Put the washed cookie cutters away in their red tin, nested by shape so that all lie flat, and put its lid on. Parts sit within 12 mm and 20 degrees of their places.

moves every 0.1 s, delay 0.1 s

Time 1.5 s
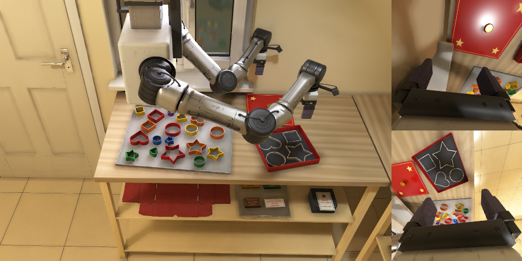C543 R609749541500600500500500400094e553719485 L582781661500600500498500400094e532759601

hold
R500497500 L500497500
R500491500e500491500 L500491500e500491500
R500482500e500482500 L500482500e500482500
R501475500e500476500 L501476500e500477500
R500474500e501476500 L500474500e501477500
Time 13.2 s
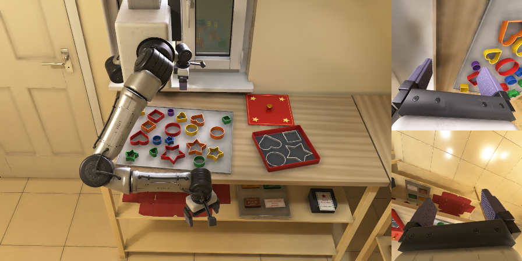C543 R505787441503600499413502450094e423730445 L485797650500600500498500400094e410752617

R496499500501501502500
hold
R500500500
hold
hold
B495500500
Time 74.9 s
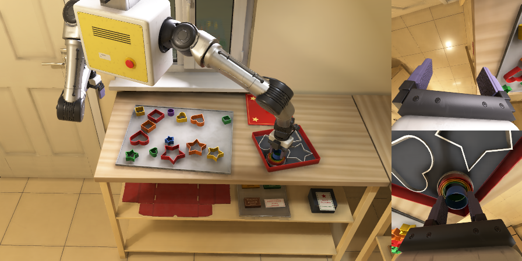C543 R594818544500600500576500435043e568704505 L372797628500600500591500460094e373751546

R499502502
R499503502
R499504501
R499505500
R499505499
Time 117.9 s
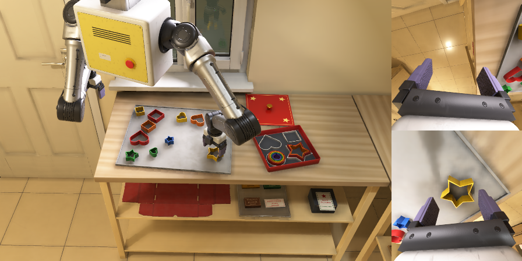C543 R522819553500600500572500430084e541725490 L372797628500600500591500460094e373752546

R499508500
R500509500
R500509500
R500508500
R499505501
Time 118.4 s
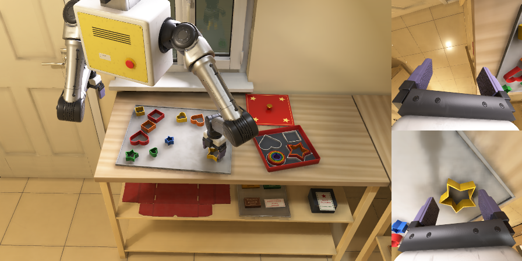C543 R522824553501600500572500430084e539727490 L372797628500600500591500460094e373752546

R500503500
R500502500
R500502500
hold
hold
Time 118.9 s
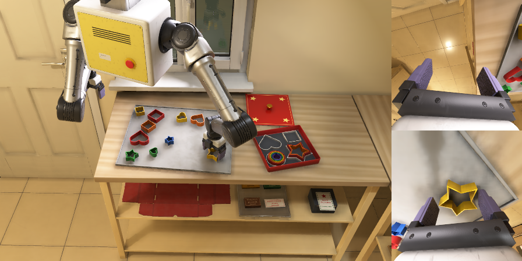C543 R522825553500600500571500430084e538729491 L372797628500600500591500460094e373752546

R500500500500500500497
hold
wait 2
R500500500500500500497
hold
R500500500500500500497
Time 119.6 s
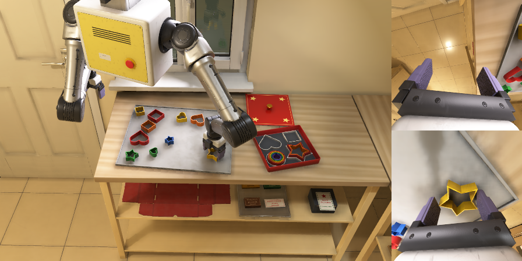C543 R522825553500600500572500430078e538729491 L372797628500600500591500460094e373752546

hold
R500500500500500500497
hold
R500500500500500500497
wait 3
R500494500
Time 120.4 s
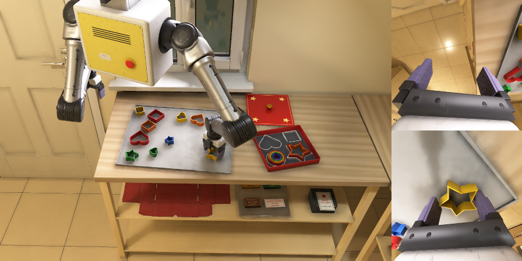C543 R522825553500600500572500430073e538729491 L372797628500600500591500460094e373752546

R500488500
R501480500
R504475500e516481499
R517475499e526474503
R532479500e532470507
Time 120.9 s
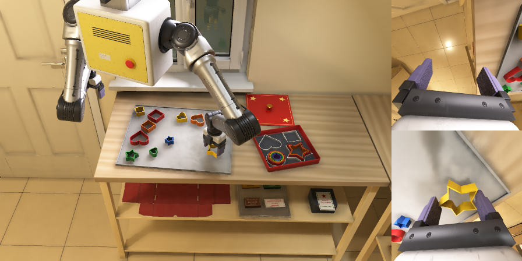C543 R522817553500600500571500430073e542723490 L372796628500600500591500460094e373752546

R544487501500499500500e534470512
R549494502e533472516
R553499502500499500500e531475518
R553501501
R553500501500499500500
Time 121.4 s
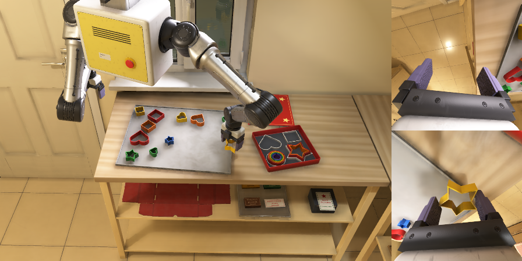C543 R545811553500600500572500431073e559708496 L372797628500600500591500460094e373752546

R553499502
R554500503500499500500
R554501503
R553500502500499500500
R552499501
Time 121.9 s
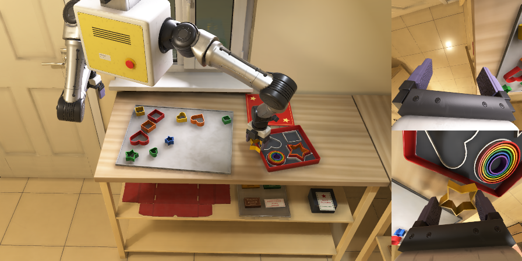C543 R573812554500600500573500432073e571698508 L372797628500600500591500460094e373752546

R552499501500499500500
R552500501
R549501501499499499500
R546501501
R540502502500499500497
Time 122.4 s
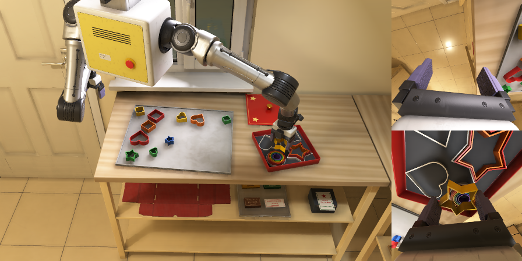C543 R601811555500600500574500433073e573701512 L372797628500600500591500460094e373752546

R535504501
R528506501
R521508501
R513509500
R506509499
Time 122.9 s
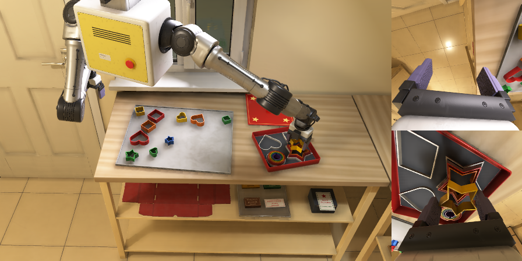C543 R619814556499600500575501434072e570714517 L372797628500600500591500460094e373752546

R502507499
R501504500
R500502500500499499500
R500501500
hold
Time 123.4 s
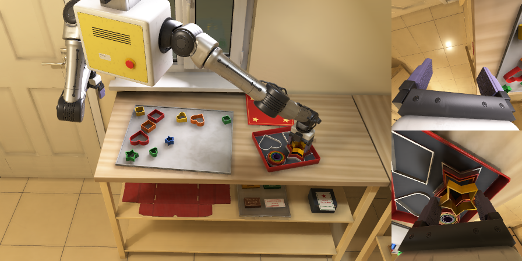C543 R620817556500600500575500434073e569718518 L372797628500600500591500460094e373752546

hold
hold
R500501500
R499503501
R499504502
R499504502500499500500
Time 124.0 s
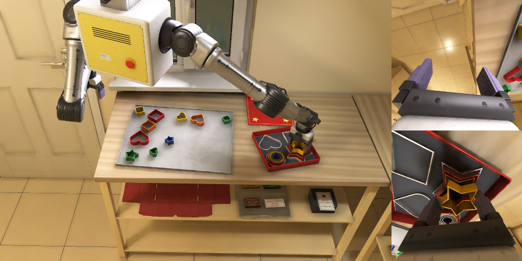C543 R620818556500600500576500434073e569719519 L372797628500600500591500460094e373752546

R500504501
R500504500
R499505500
R499505501
R500505501
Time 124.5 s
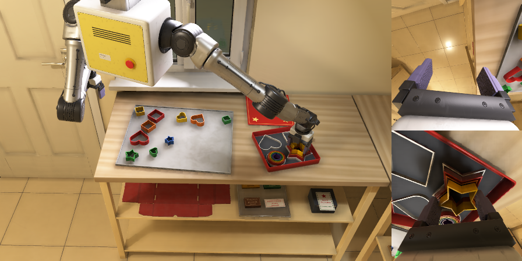C543 R620820556500600500576500435072e568721520 L372797628500600500591500460094e373752546

R500504500
R500504499
R500504500
R500504500
R500503500
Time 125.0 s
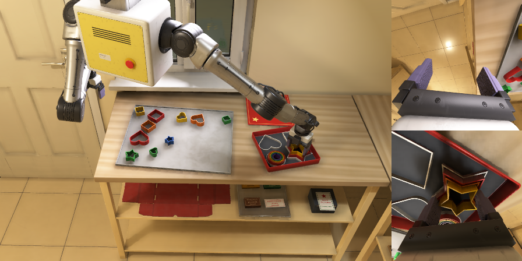C543 R620822556500600500576500435072e567723521 L372797628500600500591500460094e373752546

R500502499
R500501500
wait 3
R500500500500500500510
hold
hold
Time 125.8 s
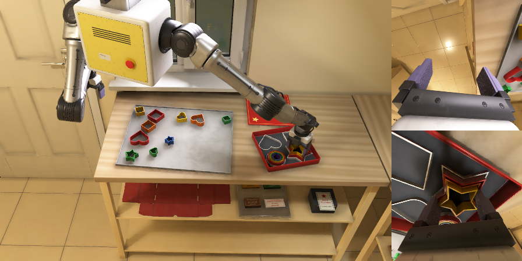C543 R620823556500600500576500435072e567724521 L372797628500600500591500460094e373752546

hold
hold
hold
R500497500
R500491499
R499484499
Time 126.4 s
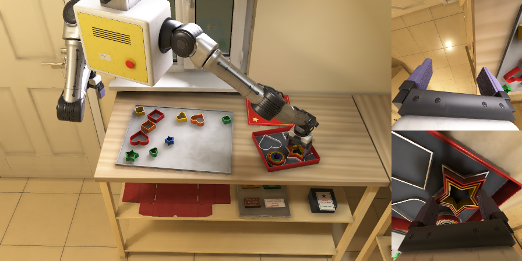C543 R620822556500600500576500435082e567724521 L372796628500600500591500460094e373752546

R496479499
R485480499500499501500
R469486498
R455494497500498501500
R449499496500498500500
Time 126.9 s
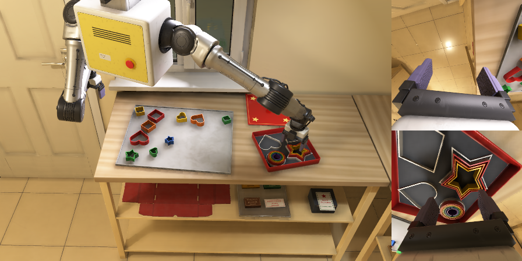C543 R610814556500600500577500436082e570711514 L372797628500600500591500460094e373752546

R447501497500498500500
R446501499500498501500
R446500500500498501497
R447499500500498500500
R447499498500498500500
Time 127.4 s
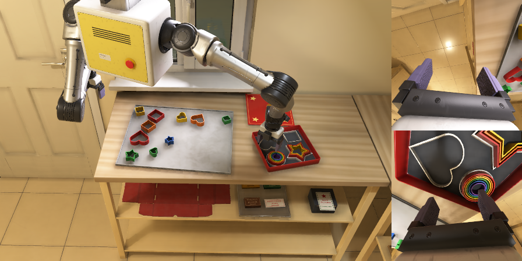C543 R582814555500600500579500439082e572700510 L372797628500600500591500460094e373752546

R447500498500498501497
R447501498500498501500
R445501497500498500497
R445501497500497500500
R446500497500498501497
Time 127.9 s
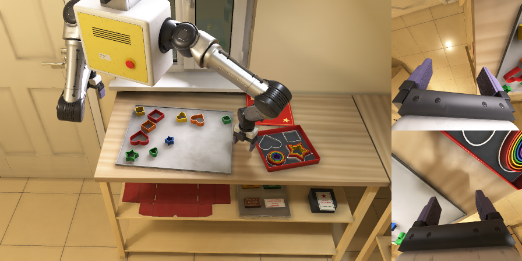C543 R553813553500600500582499442074e566704502 L372797628500600500591500460094e373752546

R448500499500498501500
R448500499500498500500
R447501500500498500500
R446500499500498500500
R446500499500498500500
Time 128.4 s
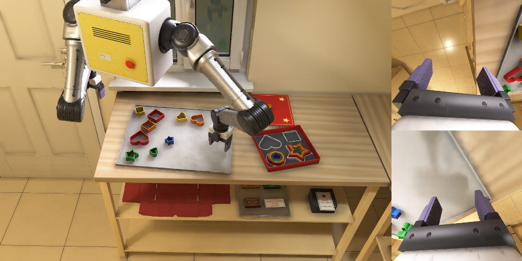C543 R525814553500600500584500445071e551717493 L372797628500600500591500460094e373752546

R446500498500498500500
R446501498500498500500
R446500498500497501500
R446500498
R447499497500498500500
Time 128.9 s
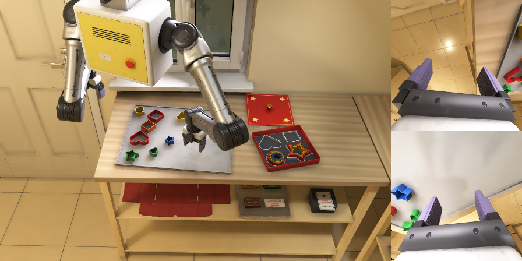C543 R497814552500600500586500449071e531730487 L372797628500600500591500460094e373752546

R447499497500498500500
R448499497500498500500
R448500497500498500500
R447500497500498500500
R446500498500498500500e460508502
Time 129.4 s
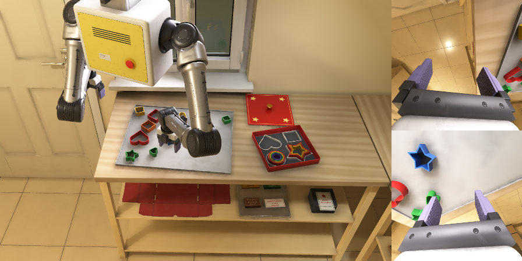C543 R468813551500600500588500452071e507737484 L372797628500600500591500460094e373752546

R446500499500498500500
R448500499500498501500
R451500498500498501500
R456501498500498500500
R461502498500498500500
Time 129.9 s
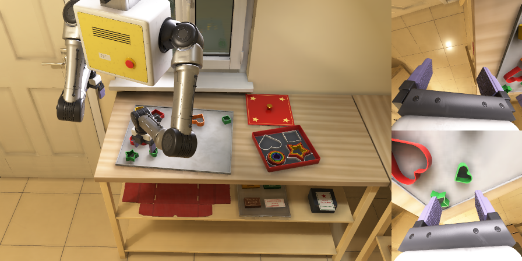C543 R441813550500600500590500456071e486740486 L372797628500600500591500460094e373752546

R466505499
R472508499
R480509499500499500500e490505508
R488509499
R495508499
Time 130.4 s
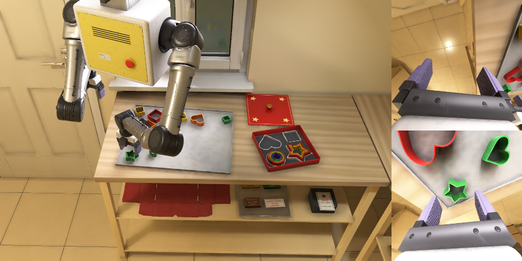C543 R426817549501600500591499458071e474742489 L372796628500600500591500460094e373752546

R498506500
R499503500
R500502500
hold
hold
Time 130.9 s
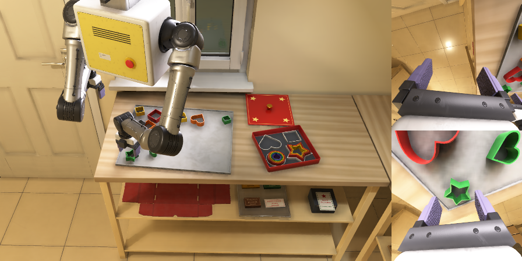C543 R425819549500600500591500458071e473743491 L372797628500600500591500460094e373751546

hold
R500502500
R500505500
R500508501
R500510501
R501510501
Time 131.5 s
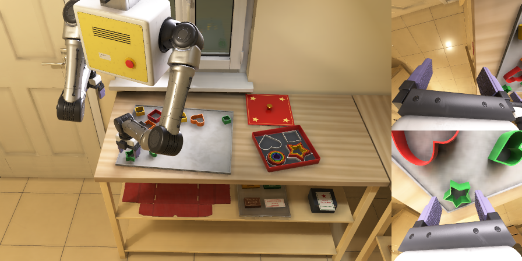C543 R425822549500600500591500458071e473743491 L372797628500600500591500460094e373751546

R501508501
R500505500
R499503499
R500502499
R500501500
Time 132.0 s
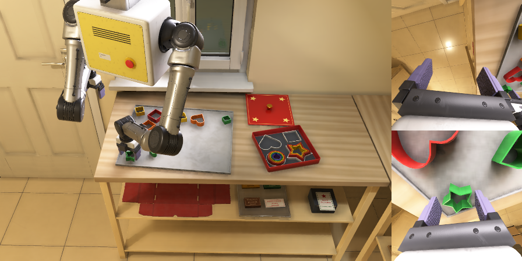C543 R425825549500600500591500458071e473745493 L372797628500600500591500460094e373751546

hold
R500500500500500500497
hold
hold
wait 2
R500500500500500500497
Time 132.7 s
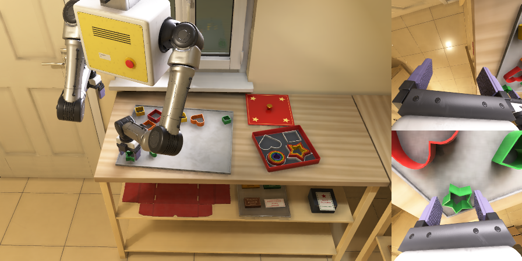C543 R425825549500600500591500458068e473745493 L372797628500600500591500460094e373751546

hold
R500500500500500500497
hold
R500500500500500500497
hold
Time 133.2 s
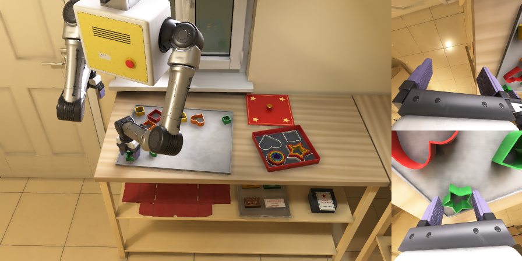C543 R425825549500600500591500458062e473745493 L372797628500600500591500460094e373751546

R500500500500500500497
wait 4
R500495500
R500489500
R500481499
R504476499
